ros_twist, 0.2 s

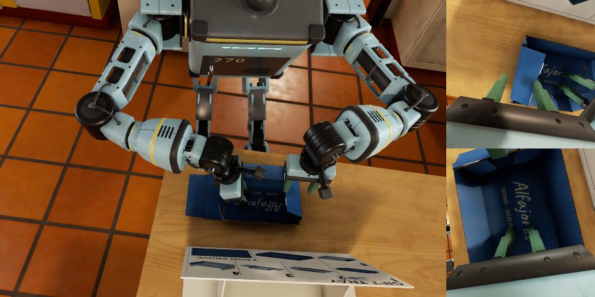R 505 -26 17, 4 43 -90, 100 -10 0, 30. L 520 108 84, 0 -2 -100, -11 -99 2, 54. Base. Camera 982 -192 942, -56 11 -82, 6 99 9

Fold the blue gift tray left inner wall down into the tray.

right_twist: {linear: {x: 0.000, y: 0.000, z: 0.000}, angular: {x: 0.00, y: 0.00, z: 0.00}}
right_gripper: {position: 0.030}
left_twist: {linear: {x: -0.007, y: -0.025, z: -0.017}, angular: {x: 0.07, y: 0.00, z: 0.00}}
left_gripper: {position: 0.054}
cmd_vel: {linear: {x: 0.000, y: 0.000}, angular: {z: 0.00}}
